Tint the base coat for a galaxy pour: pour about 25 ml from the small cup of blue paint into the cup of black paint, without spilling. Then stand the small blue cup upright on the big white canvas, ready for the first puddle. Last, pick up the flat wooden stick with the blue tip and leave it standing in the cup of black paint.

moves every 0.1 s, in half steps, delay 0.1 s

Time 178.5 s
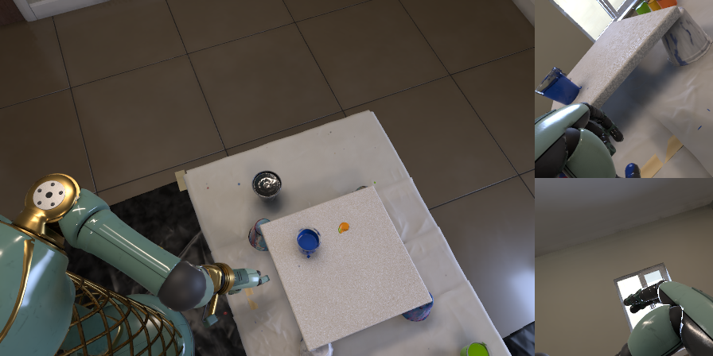C565 R453657223533518593588458477081t513490603i518589604m503589605e366662174 L491764302500600501405500467018t513482590i514439591m505463563e468669284

hold
hold
hold
L500500504
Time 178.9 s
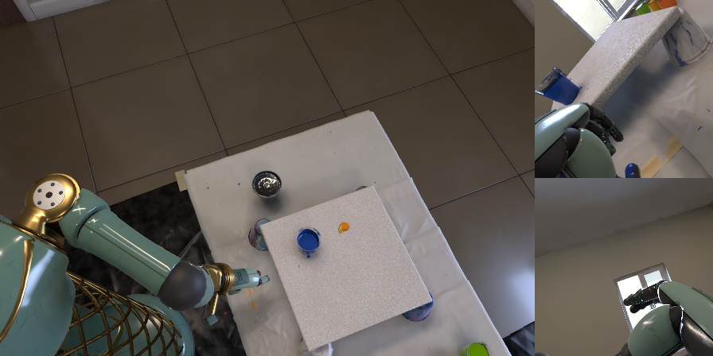C565 R453657223533518593588458477081t513490603i518589604m503589605e366662174 L491764302500600500405500467018t513482590i514439591m505463563e468669284

L502500504
hold
hold
hold
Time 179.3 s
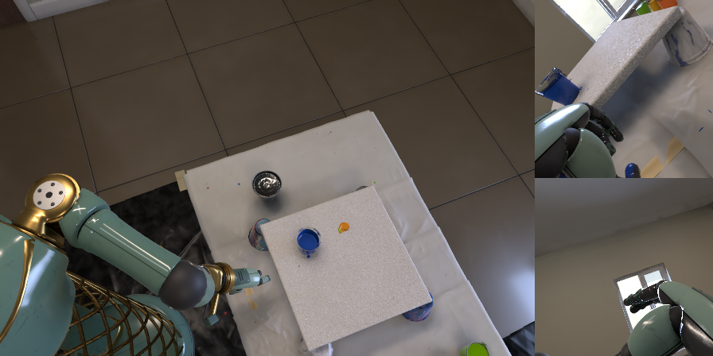C565 R453657223533518593588458477081t513490603i518589604m503589605e366662174 L491764302500600500405500467018t513482590i514439591m505463563e469669285

L498510504
L498520504
L498528502498498500500
L498532502
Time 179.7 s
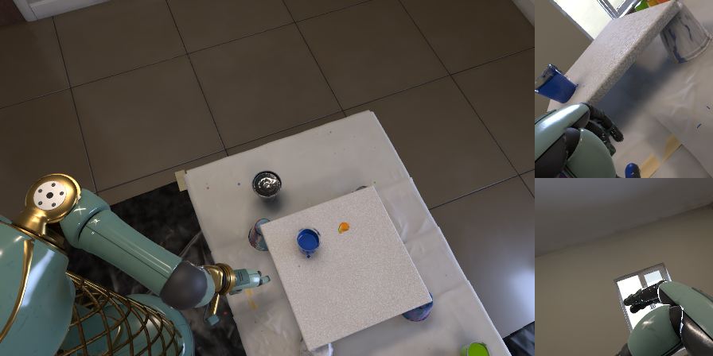C565 R453657223533518593588458477081t513490603i518589604m503589605e366662174 L491767302500600500406500467018t513482590i514439591m505463563e469671285

L498536502
L498536502
L498530502
L498524502500500500500
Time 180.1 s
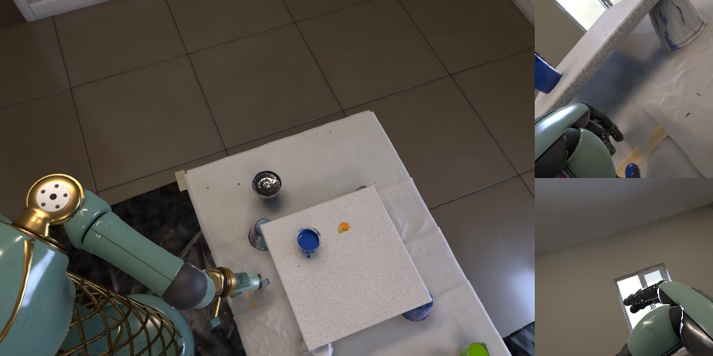C565 R453657223533518593588458477081t513490603i518589604m503589605e366662174 L491775302500600500406500467018t513482590i514439591m505463563e468678286

L498516504
L498508504
L500504502
hold
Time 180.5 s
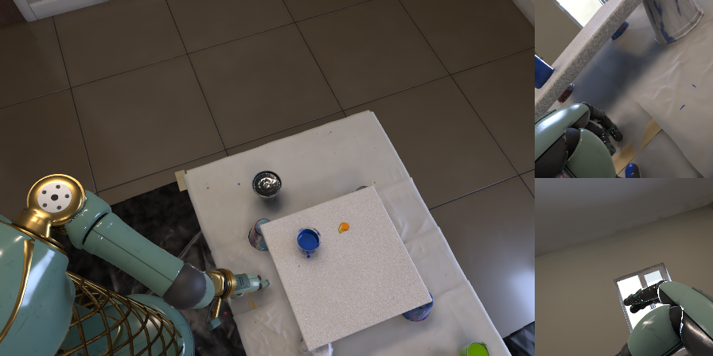C565 R453656223533518593588458477081t513490603i518589604m503589605e366662174 L491778302500600500406500467018t513482590i514439591m505463563e467682287

hold
hold
hold
hold
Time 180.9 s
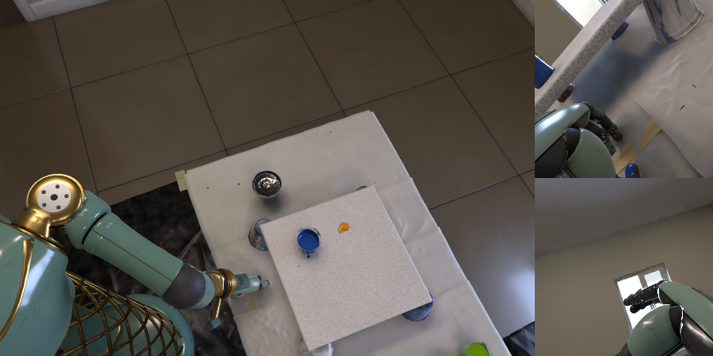C565 R453656223533518593588458477081t513490603i518589604m503589605e366662174 L491778302500600500406500466018t513482590i514439591m505463563e467682287

L498502502
L498504502i500500501
hold
hold
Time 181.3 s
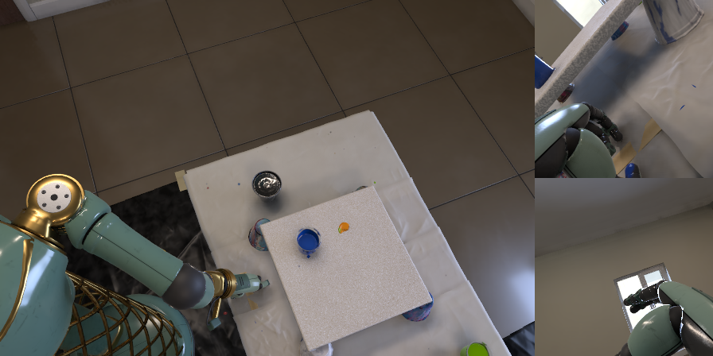C565 R453656223533518593588458477081t513490603i518589604m503589605e366662174 L491778302500600500406500466018t513482590i514439591m505463563e467682287

Lt501495500i501504501
hold
Li501504500
Li500504500
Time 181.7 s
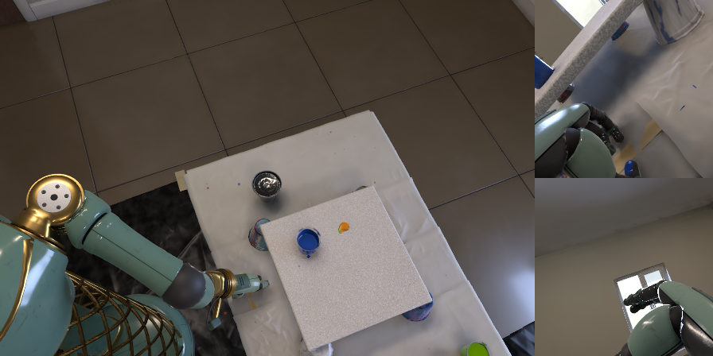C565 R453656223533518593588458477081t513490603i518589604m503589605e366662174 L491778302500600500406500466013t514478590i515442591m505463563e467682287

Li500504500
L498502502t500499500i500504501
Lt500498500i500504501
Lt500497500i500504501
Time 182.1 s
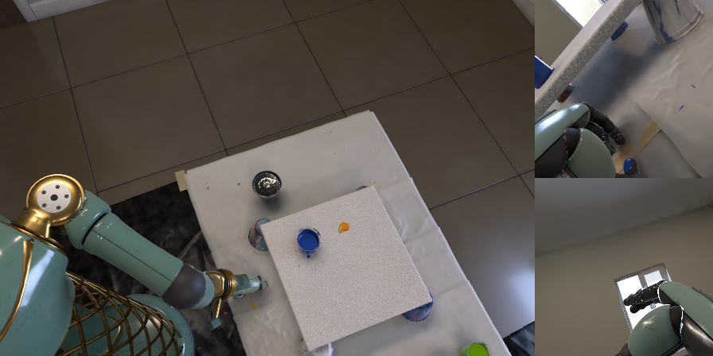C565 R453656223533518593588458477081t513490603i518589604m503589605e366662174 L491778302500600500406500467009t514477590i515446591m505463563e467682287

Li500504501
L496504502t500497501i500504501
Lt500500499i500501500m500500499
Lt501497498i501503498m500500498
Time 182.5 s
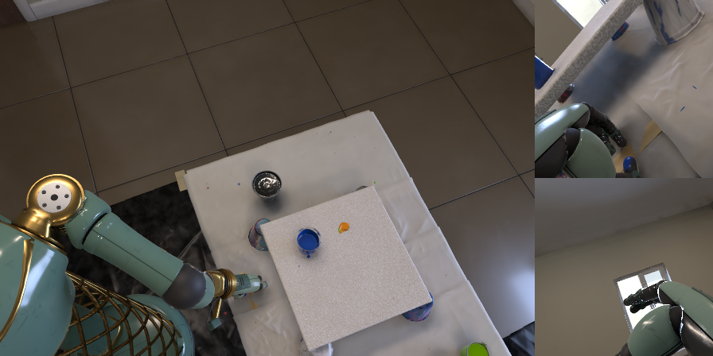C565 R453656223533518593588458477081t513490603i518589604m503589605e366662174 L491778302501600500406500466006t514475591i515449592m505463563e467682287

Lt501494497i501506497m500500497
hold
Lm500500497
L498498502m500500497
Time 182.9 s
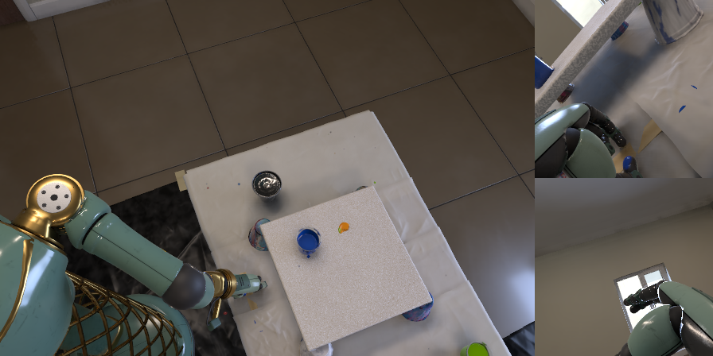C565 R453656223533518593588458477081t513490603i518589604m503589605e366662174 L491778302500600500406500467006t514475590i515449591m505463560e467682287

L498492504i501507497
L498488504t501493497m500500497
L498482502
L498476502
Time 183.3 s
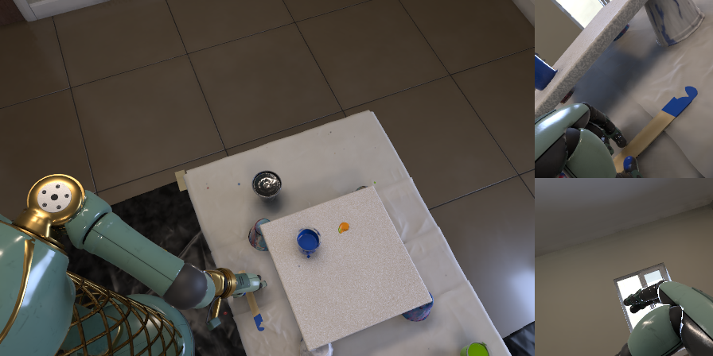C565 R453657223533518593588458477081t513490603i518589604m503589605e366662174 L491776302500600500406500467006t515475591i515449591m505463557e467681286

L500470504504502498500m500500498
L500460504508506498500
L500446506510508498500
L500432506512510496500m500499498e502438490
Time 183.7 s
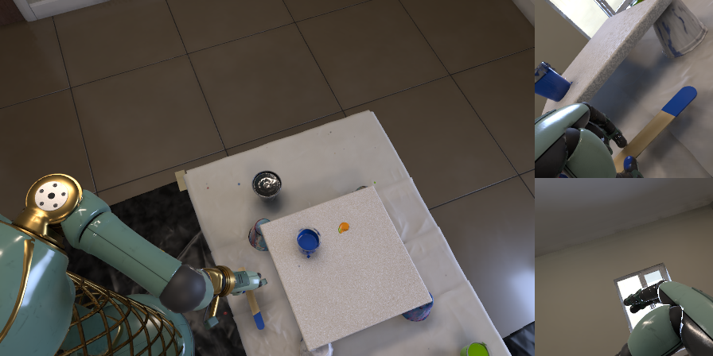C565 R453656223533518593588458477081t513490603i518589604m503589605e366662174 L491768302501600504405502469006t515475591i515449591m505463554e468674284

L500418506514514494500e502424498
L500408508518514494500e496418500
L500404508518514496500e488412502
L500406512520516496500e484414508
